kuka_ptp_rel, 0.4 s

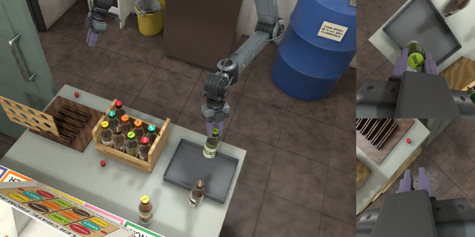R joints -11 27 -13 115 -36 -73 73, 407 -252 1125, 39 -8 -92, -21 -98 0, 15. L joints -24 13 11 111 6 -79 55, 321 437 1086, 15 30 -94, 90 -44 0, 29. Torso joints 788. Base. Camera 968 822 2134, -45 -40 -80, -73 68 6

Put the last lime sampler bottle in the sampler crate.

R: PTP_REL {A1 0.05, A2 0.00, A3 -0.09, A4 -0.02, A5 0.06, A6 -0.01, A7 0.01}
L: PTP_REL {A1 1.11, A2 0.00, A3 -2.83, A4 10.02, A5 -5.33, A6 -7.40, A7 -6.96}
L: GRIP(18.2)
